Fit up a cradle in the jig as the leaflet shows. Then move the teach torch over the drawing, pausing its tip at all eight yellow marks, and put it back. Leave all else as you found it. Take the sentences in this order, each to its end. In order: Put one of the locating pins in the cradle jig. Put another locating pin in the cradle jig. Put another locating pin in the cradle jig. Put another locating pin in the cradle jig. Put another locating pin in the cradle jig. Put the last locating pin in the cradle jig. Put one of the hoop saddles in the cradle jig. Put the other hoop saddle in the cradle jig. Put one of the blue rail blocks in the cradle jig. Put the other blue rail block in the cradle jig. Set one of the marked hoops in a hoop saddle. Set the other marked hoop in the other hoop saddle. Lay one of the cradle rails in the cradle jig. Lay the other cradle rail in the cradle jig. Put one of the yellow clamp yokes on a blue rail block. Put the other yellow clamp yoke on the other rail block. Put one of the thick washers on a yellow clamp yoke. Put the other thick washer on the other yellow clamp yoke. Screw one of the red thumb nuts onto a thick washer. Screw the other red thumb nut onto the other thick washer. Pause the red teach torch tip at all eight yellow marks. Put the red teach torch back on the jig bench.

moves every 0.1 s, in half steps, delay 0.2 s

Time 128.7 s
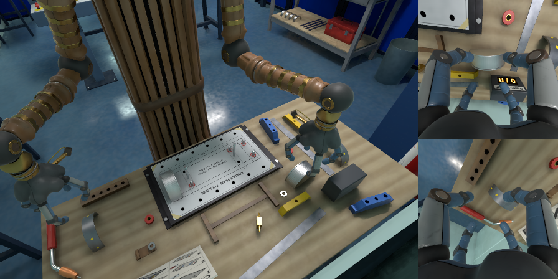C548 R372666337500600500532500405095t500443679i557500678m501558678r443500679e372603441 L581677376500600500519500598094t500557679i557500679m500443679r443500679e519610460

L498560504
L499548502
L499534502
L499516502
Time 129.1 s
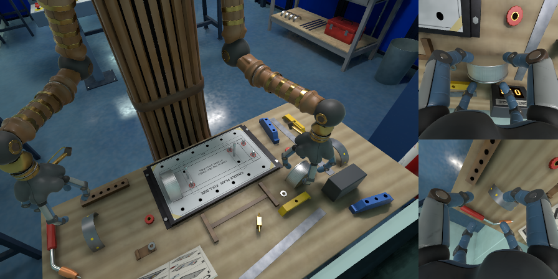C548 R372666337500600500532500405095t500443679i557500678m501558678r443500679e372603441 L581690377500600501519499598094t500557679i557500679m500443679r443500679e519610459

hold
hold
hold
hold
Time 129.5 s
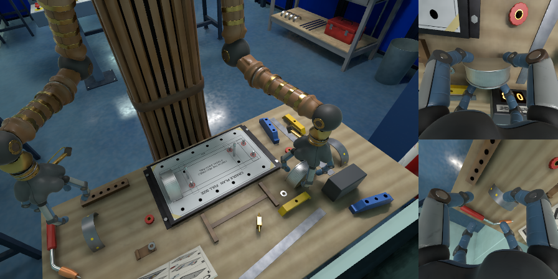C548 R372666337500600500532500405095t500443679i557500678m501558678r443500679e372603441 L581692376500600500519500598094t500557679i557500679m500443679r443500679e519610460

Lt500495500i496500500m500505500r505500500
hold
Lt500495500i496500500m500505500r505500500
Lt500495500i496500500m500505500r505500500
Lt500495500i496500500m500505500r505500500
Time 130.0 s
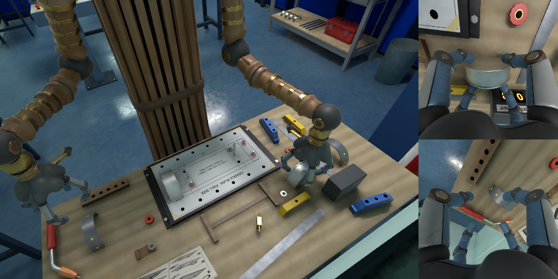C548 R372666337500600500532500405095t500443679i557500678m501558678r443500679e372603441 L581692376500600500519500598085t500552679i553500679m500448679r448500679e519610460

Lt500495500i496500500m500505500r505500500
Lt500495500i496500500m500505500r505500500
Lt500499500i496500500m500499500r499500500
Li496500501m500499500r499500500
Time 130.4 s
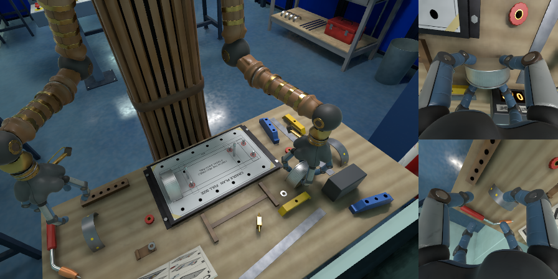C548 R372666337500600500532500405095t500443679i557500678m501558678r443500679e372603441 L581692376500600500519500598075t500546679i548500679m500452679r452500679e519610460

Lt500498499i501500500m500502499r501501499
Lt500489496i489500496m501516495r516501495
L501500503t500480493i476500490m501528490r529501490
L501490503t500475489i467499485m501536484r536501484
L499474502498502499500i471496487m504532486r532504486
L495456504498510499500t500478490i474492488m507527487r530510486
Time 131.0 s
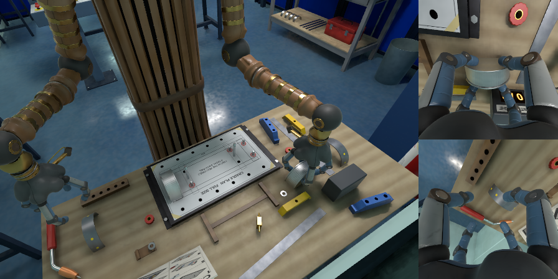C548 R372666337500600500532500405095t500443679i557500678m500558678r443500679e372603441 L581692377500600500519500598068t500544678i542502677m497456678r456497678e519610460

L491440509500522500500i475489489m509526488r528513487
L480432516499534502500i475488489r529515487
L468436526499542502500
L458452536500546500500i475487488m511526488r529517486
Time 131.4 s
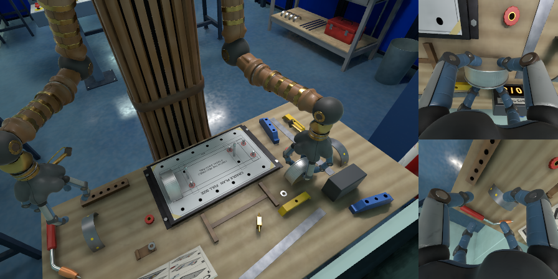C548 R372666337500600500532500405095t500443679i557500678m500558678r443500679e372603441 L580685377501600500527500596060t500541677i539506676m495461676r459492677e519610463

L450466537502550501500i475486488r529518486
L448476538501550503500i475485488m512526488r529519486
L448482538499550502500i475484488r529521486e511498560
L450488539500550500500e514496562
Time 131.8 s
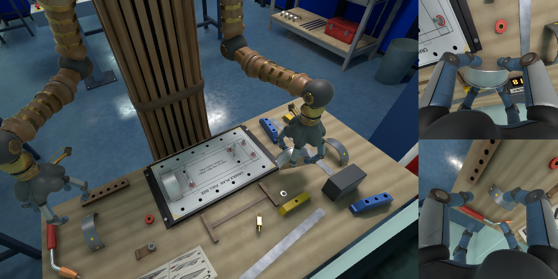C548 R372666337500600500532500405095t500443679i557500678m501558678r443500679e372603441 L569674385501600500563500578060t500541677i539506676m494461676r459493677e519611478

L451490535501550503500i475482487m514526488r529523485e513496555
L453494536501550503500e514494551
L452496538501550503500i474481487m515525488r529524485
L450496539501550503500
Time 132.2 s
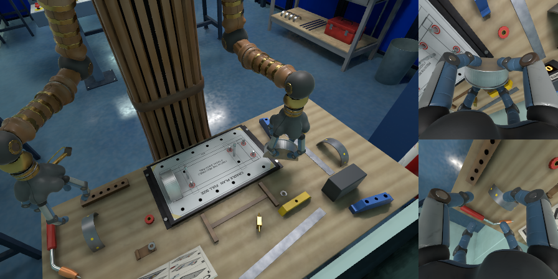C548 R372666337500600500532500405095t500443679i557500678m501558678r443500679e372603441 L558672393500600500588500548060t500541677i539505676m494461677r459493677e522610492

L447494539499550502500t499479491i474479487m516526488
L444494540500550500500
L443496546500550500500t499479491i474478486m517526487
L443498546501546503500
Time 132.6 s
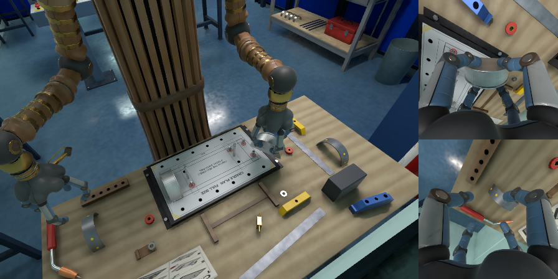C548 R372666337500600500532500405095t500443679i557500678m500558678r443500679e372603440 L548672400500600500599500516060t500541677i539505676m494461677r459493677e525608501

L445500543501540503500t499479491m519526487
L455508533499532502500
L473524520500518500500
L488524509502508501500t499479491m520526487r528524485
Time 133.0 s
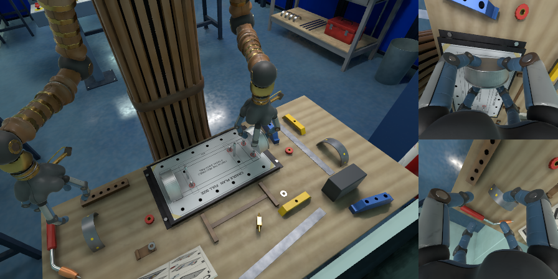C548 R372666337500600500532500405095t500443679i557500678m500558678r443500679e372603440 L535673409500600500598500480061t500541677i539505676m494461677r459493677e531603513

hold
hold
Lt499479490m522526486
hold
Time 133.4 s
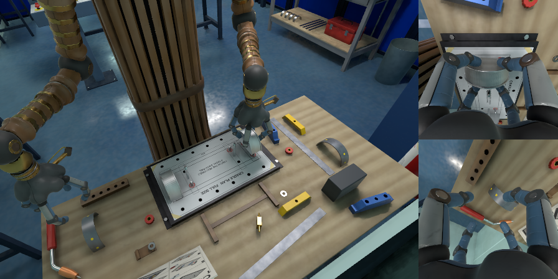C548 R372666337500600500532500405095t500443679i557500678m501558678r443500679e372603440 L532678412500600500596500471061t500541677i539505676m495461677r459493677e533602515

hold
Lt499479490m523526486
L499494502t499479491
Lt499479491
Lt499479490
L499494502t499479490
Lt499479490
Lt499479490
L503496499500496500500t499479490
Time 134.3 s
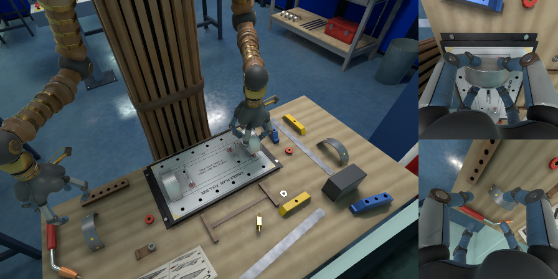C548 R372666337500600500532500405095t500443679i557500678m500558678r443500679e372603440 L532678412500600500596501471061t500541677i539505676m495460677r459493677e532602515

L505498496500492500500t499479491
Lt499479491
L502496501t499479490
L501500503t498479490
L501504503t498479490
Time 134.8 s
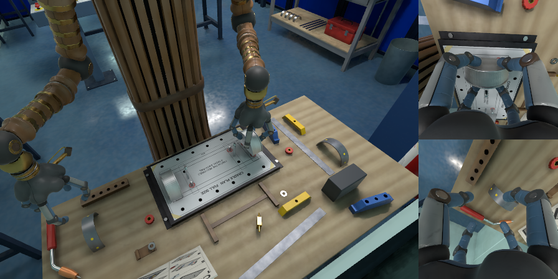C548 R372666337500600500532500405095t500443679i557500678m501558678r443500679e372603440 L532678411499600500597501475061t500541677i539505676m495460677r459493677e532603514

L499504502t498479490
L499504502t498479490
L498504504t498479490r529524485
L498506504t498479490
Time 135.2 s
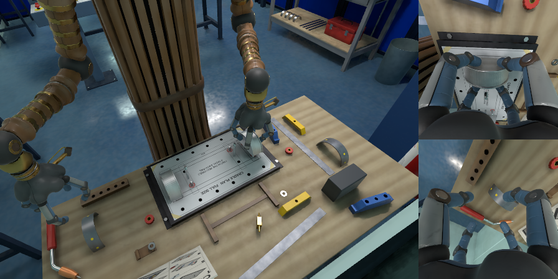C548 R372666337500600500532500405095t500443679i557500678m500558678r443500679e372603440 L532680411499600501597501474061t500541677i539505676m495460677r459493677e532603514

L499506502t498479490
L501504503t498479491
L501504503t498479491
L498504504t498479490
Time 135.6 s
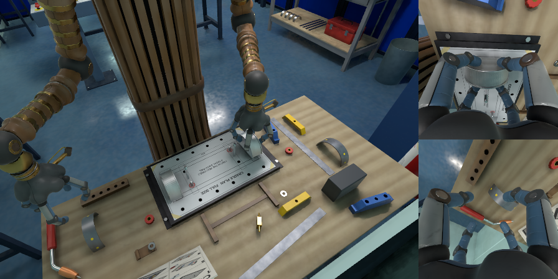C548 R372666337500600500532500405095t500443679i557500678m501558678r443500679e372603440 L532683411500600500597501474061t500541677i539505676m495460677r459493677e531603514

L498504504t498479490
L499506502t498479490
L501506503t498479490
L499504502t498479490
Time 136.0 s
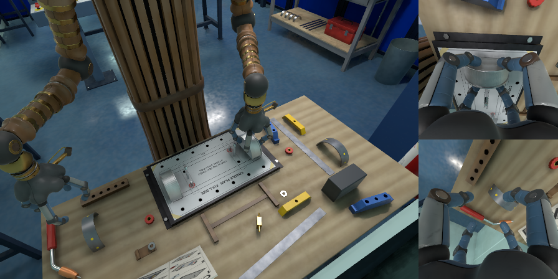C548 R372666337500600500532500405095t500443679i557500678m501558678r443500679e372603440 L532685411500600500597501475061t500541677i539505676m495460677r459493677e531603514

L499504502t498479490
L499504502t498479490
Lt498479491i475478487
Lt498479491
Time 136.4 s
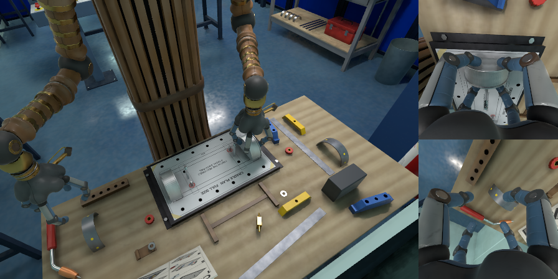C548 R372666337500600500532500405095t500443679i557500678m501558678r443500679e372603440 L532687411499600501597501474060t500541677i539505676m495461676r459493677e531603513

Lt498479490
Lt498478490
L499494502500500500500t498478490
Lt498478490
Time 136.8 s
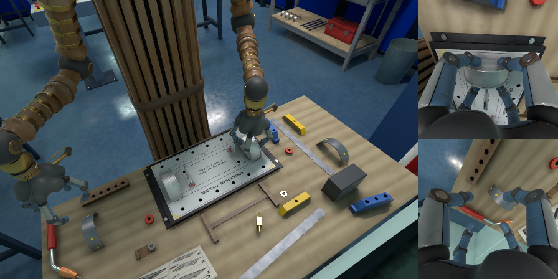C548 R372666337500600500532500405095t500443679i557500678m500558678r443500679e372603440 L532687411499600501597501474060t500541677i539505676m495461676r459493677e531603513

Lt498479490
Lt498479490
L499494502500500500500t498478490
Lt498478490
Lt498479490
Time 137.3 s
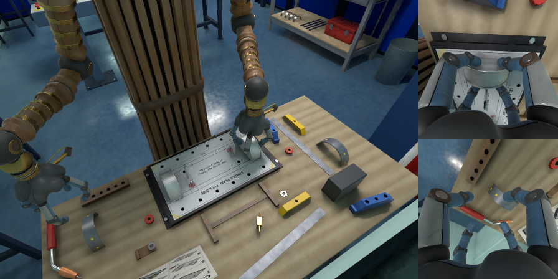C548 R372666337500600500532500405095t500443679i557500678m501558678r443500679e372603440 L532687411499600502597502474061t500541677i539505676m495461676r459493677e531604512

Lt498479490
Lt498479491i475480487m520526487r529521485
L501500503t499490496i487491495m509513495r515510494
Lt500501500i500500501m500500501r500500501
Li501500500m500499500r499500500
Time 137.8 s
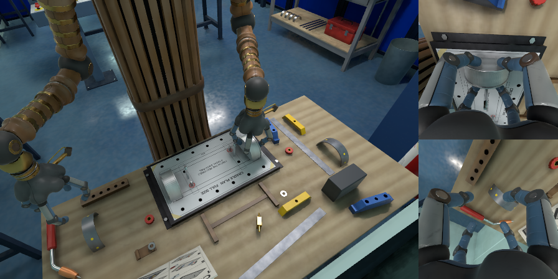C548 R372666337500600500532500405095t500443679i557500678m501558678r443500679e372603440 L532687411499600502597502474061t500541677i539505676m495461677r459493677e531604512

Lt500501500i502499500m501498500r499501500
L499500502t500501500i502498500m502498500r499501500
Lt500503500i503498500m502497500r497502500
Lt500511500i512496501m504489501r489505500
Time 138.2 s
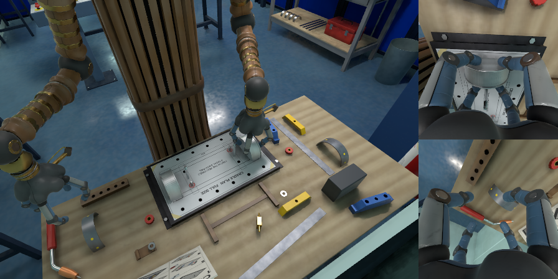C548 R372666337500600500532500405095t500443679i557500678m501558678r443500679e372603440 L532687411499600502597502474066t500543678i541506677m494458677r457492678e531604512

Lt500515500i517495501m505484501r484505500
Lt500510501i514495502m504488501r489505501
Li506498501m502494501r495503501
hold
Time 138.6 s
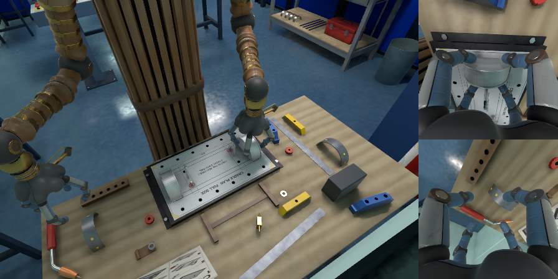C548 R372666337500600500532500405095t500443679i557500678m500558678r443500679e372603440 L532687411499600502597502474094t500557678i556501678m499444678r443498678e531604512

Lt500499500i499500500
L500488504498500499500r501501500
L502468505496498500500
L502454505
L500446504
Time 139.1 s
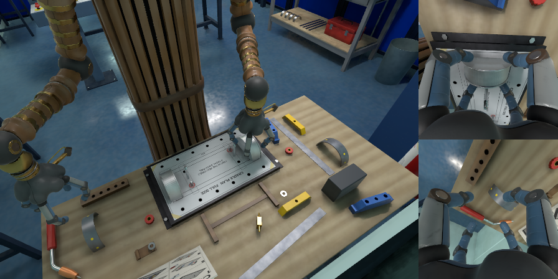C548 R372666337500600500532500405095t500443679i557500678m501558678r443500679e372603440 L532686411499600502597501474095t500557679i557500679m500443679r442499679e531603513

L501458503
L501482503
L499496502
hold
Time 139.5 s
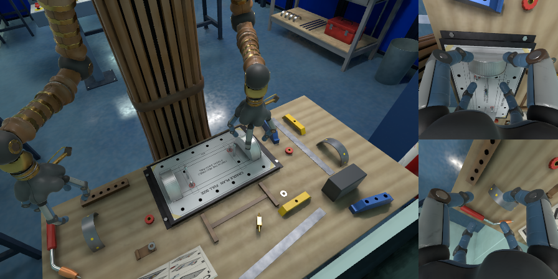C548 R372666337500600500532500405095t500443679i557500678m501558678r443500679e372603440 L532676411499600500597501475095t500557679i557500679m500443679r443500679e532603515

hold
L505488507500502500500t500494500i494500500m500506500r506500500
L511468517500506500500t500488500i489500500m500512500r512500500
L527464538500508500500t500488500i488500500m500512500r512500500
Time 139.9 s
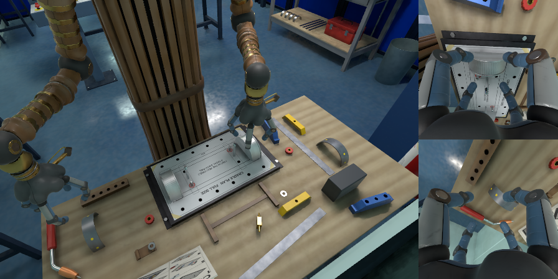C548 R372666337500600500532500405095t500443679i557500678m500558678r443500679e372603440 L533675412499600500597501474092t500556679i556500679m500444679r444500679e532602515

L546476559500512500500t500488500i488500500m500512500r512500500
L561492576500514500500t500495500i490500500m500506500r506500500
L567504586500516500500t500495500i495500500m500505500r505500500
L567510586500516500500t500499500i499500500m500502500r501500500
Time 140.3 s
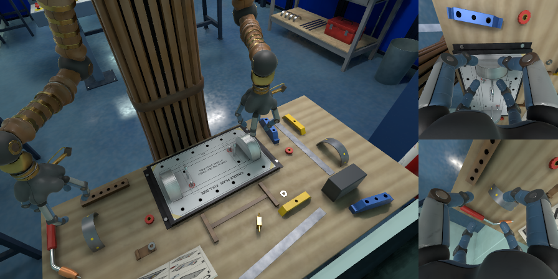C548 R372666337500600500532500405095t500443679i557500678m500558678r443500679e373603440 L542669423499600500594501466063t500541679i541500679m500458679r458500679e536597527

L563512577500514500500t500492497i491500496m500511496r510500496
L552512564500512500500t500499500i498500500m500503500r503500500
L539510550500508500500t500496499i493500498m500507498r507500498
L523504533t500491497i487500495m500513495r513500495
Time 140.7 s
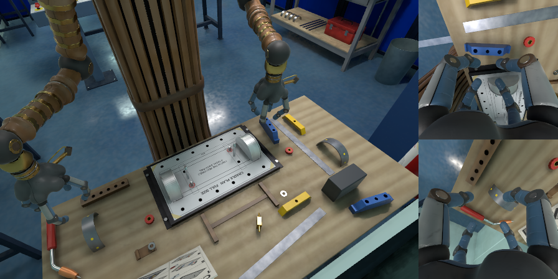C548 R372666337500600500532500405095t500443679i557500678m501558678r443500679e373603440 L555672440499600500590501456051t500535677i535500677m500465677r465500677e541586541

L509500514t500502501i503500501m500497501r498500501
L501500503r493500503
hold
hold
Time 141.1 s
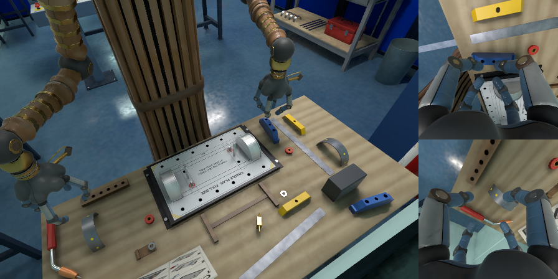C548 R372666337500600500532500405095t500443679i557500678m500558678r443500679e372603440 L558673444499600500589501454051t500536678i534500677m500466677r466500677e541583544

hold
hold
L500500500
hold
L498500499500502500500
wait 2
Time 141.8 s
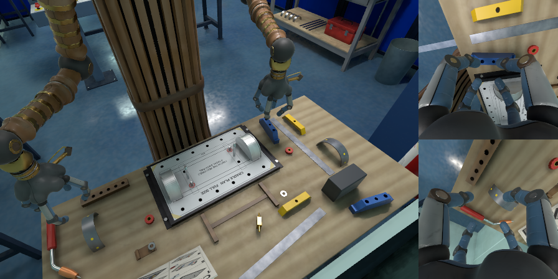C548 R372666337500600500532500405095t500443679i557500678m501558678r443500679e372603440 L558673444499600500589501455056t500538679i538500678m500462678r463500679e541583544

L499516502
L496534503
L497546501
L499550502498502499500
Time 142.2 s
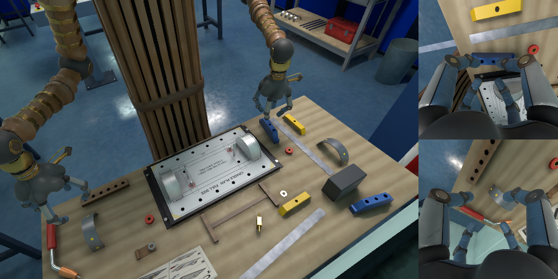C548 R372666337500600500532500405095t500443679i557500678m500558678r443500679e372603440 L558675444499600500589501454056t500538679i538500678m500462679r463500679e542584543

L499548502
L499544502
L499538502
L499528502
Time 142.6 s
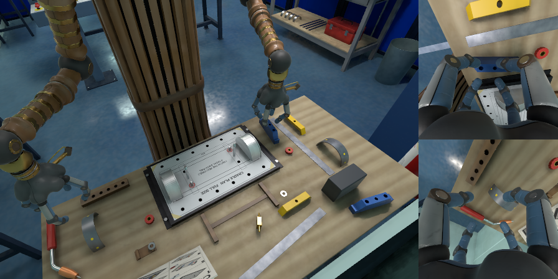C548 R372666337500600500532500405095t500443679i557500678m501558678r443500679e372603440 L558686444499600500588501453056t500538679i538500678m500462679r463500679e541586541

L499514502
hold
hold
Lt500497500i498500500m500502500r502500500
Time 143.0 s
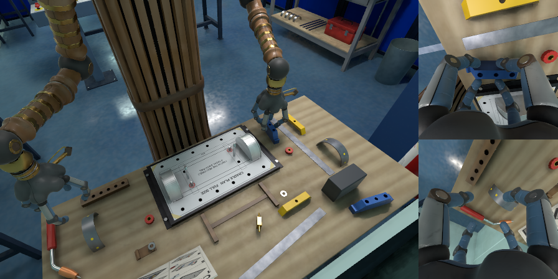C548 R372666337500600500532500405095t500443679i557500678m501558678r443500679e372603440 L558692444499600500588501453056t500538679i538500678m500462679r463500679e541586540

Lt500495500i496500500m500504500r504500500
Lt500495500r504500500
Lt500495500i496500500m500504500r504500500
Lt500495500i496500500m500504500r504500500
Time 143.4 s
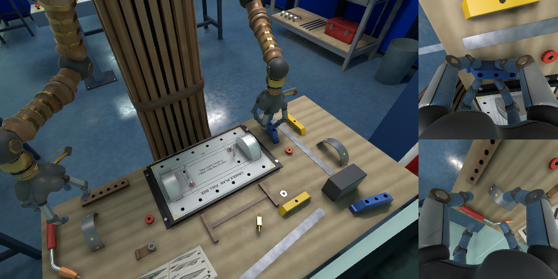C548 R372666337500600500532500405095t500443679i557500678m501558678r443500679e372603440 L558691444499600500588501453050t500534679i535500678m500465679r465500679e541586540

Lt500499500i496500500m500504500r505500500
Li496500500m500504500r505500500
Li496500500m500504500r505500500
Li501500500m500505500r505500500
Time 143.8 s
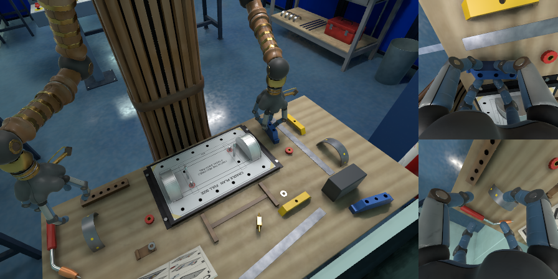C548 R372666337500600500532500405095t500443679i557500678m500558678r443500679e372603440 L558691444499600500588500453042t500531679i531500679m500470679r471500679e541586540

L500500500m500505500r499500500
L500498500t500494498i493499497m501505497r506500497
L500482500t500487494i481499492m501515492r517501491
L500460500500498500500t500480490i472499485m501524485r527501485
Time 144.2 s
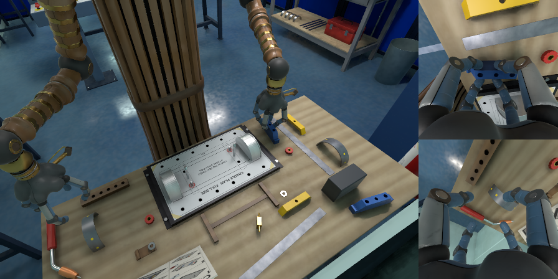C548 R372666337500600500532500405095t500443679i557500678m501558678r443500679e372603440 L558691444499600500588501453039t500531679i530501678m499473679r472499679e541586540

L500436500t500481490i473498485m503525485r527503484
R499500502 L495418497500496500500i477495487m505522487r525506485e495490513
L484408491500494500500i480491489m507520489r524510486e491496509
L472408480500494500500i480490489
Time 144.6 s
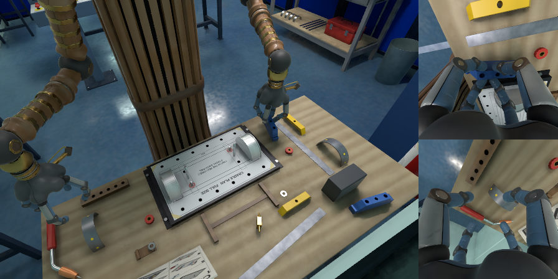C548 R372666337500600500532500405095t500443679i557500678m500558678r443500679e372603440 L558681444499600500589500454029t500526677i523506675m496478675r477494677e542585542

L454418464502494501500i480489489r524511486
L438432451502492501500m508520489r524512486
L428450440501492498500i480488489r524513486
L419468436500492500500
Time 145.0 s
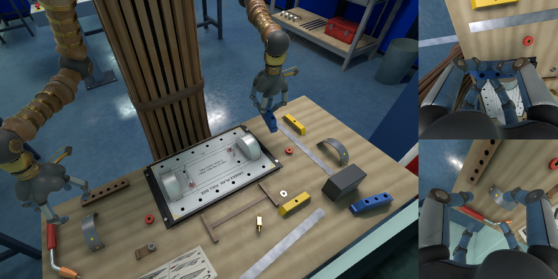C548 R372666337500600500532500405095t500443679i557500678m501558678r443500679e372603440 L550662438499600500591501459029t500526677i523505676m496478676r477495677e540586542

L415484434502492501500i480487488m509520488r524515485
L415494434502492501500i480486488
L415498434500492500500i480485489r524516485
L421498437499494502500
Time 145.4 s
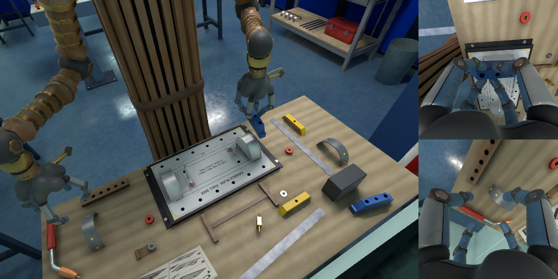C548 R372666337500600500532500405095t500443679i557500678m501558678r443500679e372603440 L530657422500600501594500466029t500526677i523505676m496478676r477495677e536598524

L430500444499496502500i480484489m511520489r524518485
L442504452497496501500
L464516474t499484491i480483488r524519485
L484524491499498502500
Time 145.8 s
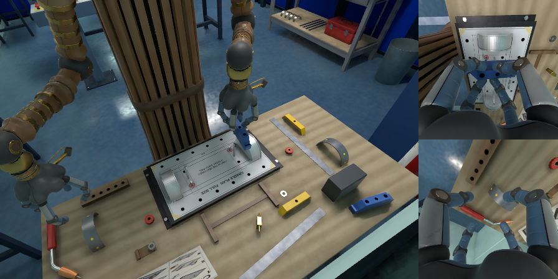C548 R372666337500600500532500405095t500443679i557500678m501558678r443500679e372603440 L515658409500600501595500470029t500526677i523505676m496478676r477495677e531605509

L496516500t499484491i479482487m512520488r524519484
hold
L501498503
L501498503498500499500t499484491i479481487m513520488
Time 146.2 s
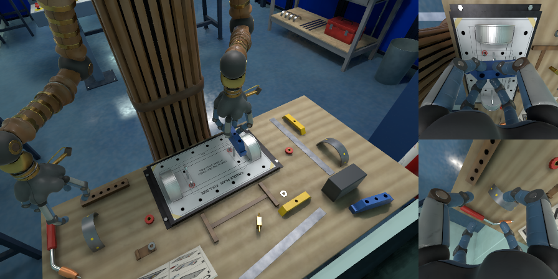C548 R372666337500600500532500405095t500443679i557500678m501558678r443500679e372603440 L513662407499600501596501471029t500526677i523504676m496478676r477495677e530605508

hold
hold
L502498501498506495500t499484491m514521488
L503500499498510492500
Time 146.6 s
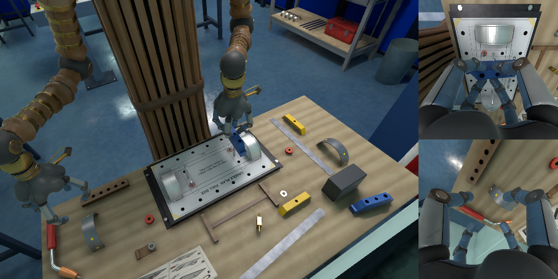C548 R372666337500600500532500405095t500443679i557500678m501558678r443500679e372603440 L513662407500600500596501471029t500526677i523504676m496477676r477495677e530605508

L502504501498506495500t499484491m515520488
L501508503
L499508502t499484491m516521488
L500508500t499484491
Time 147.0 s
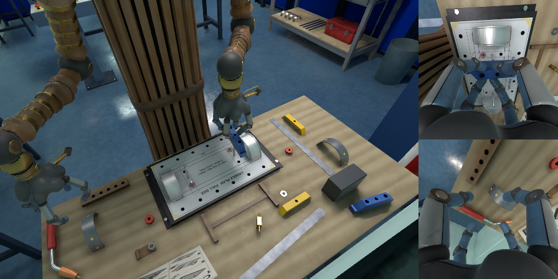C548 R372666337500600500532500405095t500443679i557500678m501558678r443500679e372603440 L513663407503600500594497466029t500526677i523504676m496477676r477495677e531605508

L500510500t499484491m516521487
L501496503t499484491r523519485
L501488503t499484491m517521487
Lt499484491
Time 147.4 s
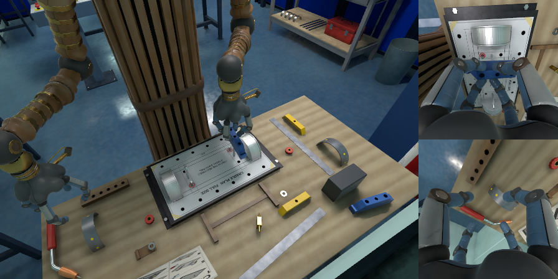C548 R372666337500600500532500405095t500443679i557500678m501558678r443500679e372603440 L513665406504600499594496467029t500526677i523504676m496477676r477495677e531605508

Lt498484491
Lt498484491m517521487
Lt498484491m518521487
Lt498484491
L500498504500498500500t498484491
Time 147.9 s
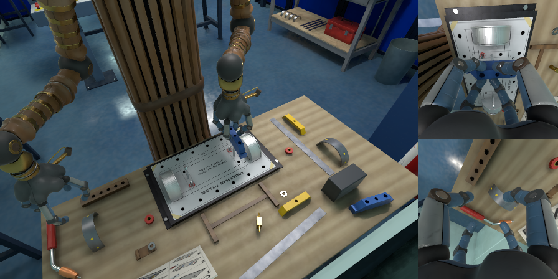C548 R372666337500600500532500405095t500443679i557500678m501558678r443500679e372603440 L513664406504600500594497467029t500526677i523504676m497477676r478495677e531605508

L499498506500496500500t498484491
L500498509500494500500t498484491
L500500509500494500500t498484491
L500500509500494500500t498484491
L501500510502494501500t498484491
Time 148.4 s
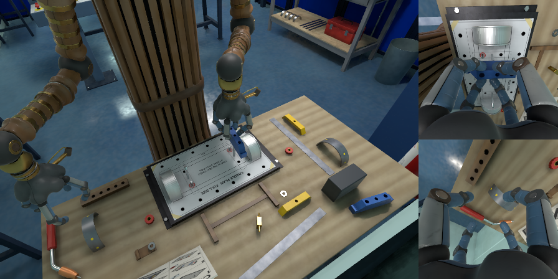C548 R372666337500600500532500405095t500443679i557500678m501558678r443500679e372603440 L513664407504600500595496469029t500526677i523504676m497477676r478495677e531605508

L501500512t498484491i478481486
Lt498484491
Lt498484491
L498502504t498484491
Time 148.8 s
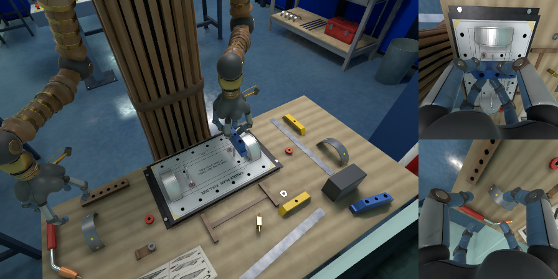C548 R372666337500600500532500405095t500443679i557500678m501558678r443500679e372603440 L513664408503600500596497473029t500526677i523504676m497477676r478495676e530605509

Lt498484491
L500500500t498484491
Lt498484491
L504502502t498484491
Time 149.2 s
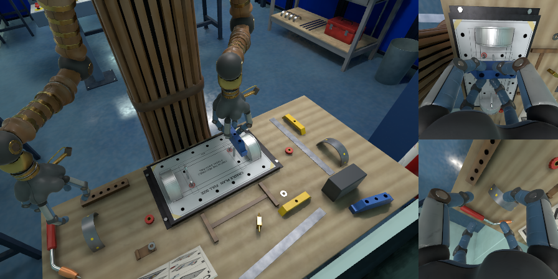C548 R372666337500600500532500405095t500443679i557500678m500558678r443500679e372603440 L513664408503600500596497473029t500526677i523504676m497477676r478495676e530605509

Lt498484491
L503504504t498484491
Lt498484491
L501504503t498484491
